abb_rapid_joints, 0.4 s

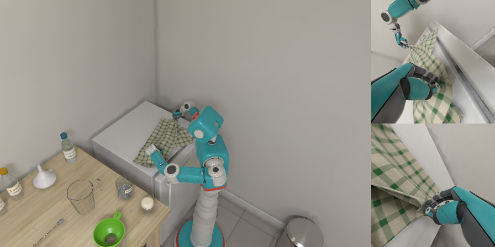R joints -30 41 79 87 64 -78 -26, 129 -518 59, 3 -1 -100, 88 -48 3, 0, tips 11 28 80, 14 38 82, 3 39 82, -8 35 81, -18 36 72. L joints 79 -15 -85 56 105 -67 -59, 276 -180 58, -1 -2 -100, 54 84 -3, 0, tips 10 -29 81, 13 -38 83, 3 -34 82, -9 -32 80, -18 -33 72. Torso joints 356. Camera 400 939 1322, -17 -73 -66, -98 18 5
T_ROB_R: MoveAbsJ [-29.9,41.0,79.3,87.5,63.8,-78.3,-26.3], vmax, fine, tool0;
T_ROB_R: g_MoveTo 0.2;
T_ROB_R: Set_thumb [11.2,28.4,79.8];
T_ROB_R: Set_index [14.3,38.0,82.0];
T_ROB_R: Set_middle [2.9,39.0,81.9];
T_ROB_R: Set_ring [-8.1,35.1,80.6];
T_ROB_R: Set_little [-18.0,35.7,72.0];
T_ROB_L: MoveAbsJ [79.4,-15.0,-84.6,56.3,104.7,-66.6,-59.1], vmax, fine, tool0;
T_ROB_L: g_MoveTo 0.0;
T_ROB_L: Set_thumb [10.1,-28.8,80.7];
T_ROB_L: Set_index [13.0,-38.1,82.9];
T_ROB_L: Set_middle [2.5,-34.3,81.6];
T_ROB_L: Set_ring [-8.5,-31.7,80.0];
T_ROB_L: Set_little [-18.3,-33.0,71.8];
Set_torso [356.5];

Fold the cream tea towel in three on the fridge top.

T_ROB_R: MoveAbsJ [-27.2,39.8,81.9,91.7,60.2,-76.3,-15.3], vmax, fine, tool0;
T_ROB_R: g_MoveTo 0.0;
T_ROB_R: Set_thumb [10.8,32.3,78.6];
T_ROB_R: Set_index [14.0,34.4,80.8];
T_ROB_R: Set_middle [3.0,38.3,81.9];
T_ROB_R: Set_ring [-8.1,35.7,80.6];
T_ROB_L: MoveAbsJ [83.2,-11.8,-84.9,62.7,106.0,-62.2,-57.4], vmax, fine, tool0;
T_ROB_L: g_MoveTo 0.1;
T_ROB_L: Set_thumb [10.7,-35.4,77.9];
T_ROB_L: Set_index [13.0,-30.8,80.1];
T_ROB_L: Set_middle [2.6,-34.0,81.5];
T_ROB_L: Set_ring [-8.5,-31.6,80.0];
Set_torso [357.5];
